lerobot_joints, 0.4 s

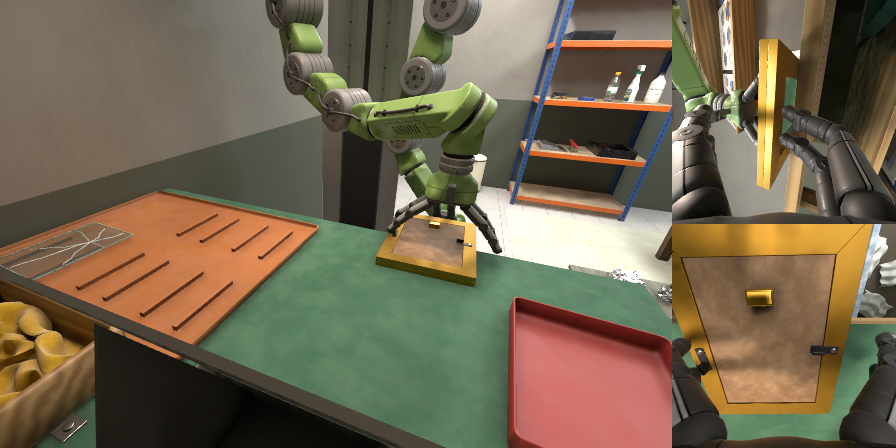R joints -43 20 33 49 134 128 105, 459 157 21, 0 0 -100, 31 95 0, 126, tips 18 -100 128, 18 99 130, -18 102 129, -18 -102 129. L joints 54 -19 -4 68 -112 122 3, 350 172 -10, 83 -43 34, 30 -16 -94, 73, tips 18 4 145, 18 -85 142, -18 -90 139, -18 2 145. Torso joints 708. Base. Camera 1046 -39 340, -89 -3 -45, -5 100 2
{"right_j1.pos": -43.1, "right_j2.pos": 19.7, "right_j3.pos": 33.4, "right_j4.pos": 49.0, "right_j5.pos": 134.2, "right_j6.pos": 128.1, "right_j7.pos": 105.3, "right_grip.pos": 100, "right_thumb_x.pos": 18.2, "right_thumb_y.pos": -99.6, "right_thumb_z.pos": 127.6, "right_index_x.pos": 18.4, "right_index_y.pos": 99.5, "right_index_z.pos": 130.4, "right_middle_x.pos": -18.4, "right_middle_y.pos": 102.3, "right_middle_z.pos": 128.6, "right_ring_x.pos": -18.4, "right_ring_y.pos": -102.3, "right_ring_z.pos": 128.5, "left_j1.pos": 54.1, "left_j2.pos": -18.8, "left_j3.pos": -4.2, "left_j4.pos": 67.8, "left_j5.pos": -112.1, "left_j6.pos": 122.1, "left_j7.pos": 2.6, "left_grip.pos": 58, "left_thumb_x.pos": 18.4, "left_thumb_y.pos": 4.5, "left_thumb_z.pos": 145.0, "left_index_x.pos": 18.4, "left_index_y.pos": -84.9, "left_index_z.pos": 141.6, "left_middle_x.pos": -18.4, "left_middle_y.pos": -90.1, "left_middle_z.pos": 139.0, "left_ring_x.pos": -18.4, "left_ring_y.pos": 2.3, "left_ring_z.pos": 144.7, "t1.pos": 708.2, "forward.pos": 0.0, "left.pos": 0.0, "turn_left.pos": 0.0}

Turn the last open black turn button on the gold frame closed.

{"right_j1.pos": -44.6, "right_j2.pos": 23.5, "right_j3.pos": 30.5, "right_j4.pos": 47.1, "right_j5.pos": 135.6, "right_j6.pos": 125.9, "right_j7.pos": 108.2, "right_grip.pos": 100, "right_thumb_x.pos": 18.2, "right_thumb_y.pos": -100.9, "right_thumb_z.pos": 126.5, "right_index_x.pos": 18.4, "right_index_y.pos": 102.0, "right_index_z.pos": 128.6, "right_middle_x.pos": -18.4, "right_middle_y.pos": 102.6, "right_middle_z.pos": 128.3, "right_ring_x.pos": -18.4, "right_ring_y.pos": -102.2, "right_ring_z.pos": 128.1, "left_j1.pos": 54.1, "left_j2.pos": -18.8, "left_j3.pos": -4.2, "left_j4.pos": 67.8, "left_j5.pos": -112.1, "left_j6.pos": 122.1, "left_j7.pos": 2.5, "left_grip.pos": 58, "left_thumb_x.pos": 18.4, "left_thumb_y.pos": 4.4, "left_thumb_z.pos": 145.0, "left_index_x.pos": 18.4, "left_index_y.pos": -84.6, "left_index_z.pos": 141.8, "left_middle_x.pos": -18.4, "left_middle_y.pos": -90.6, "left_middle_z.pos": 139.6, "left_ring_x.pos": -18.4, "left_ring_y.pos": 1.8, "left_ring_z.pos": 144.1, "t1.pos": 708.2, "forward.pos": 0.0, "left.pos": -0.1, "turn_left.pos": 0.0}
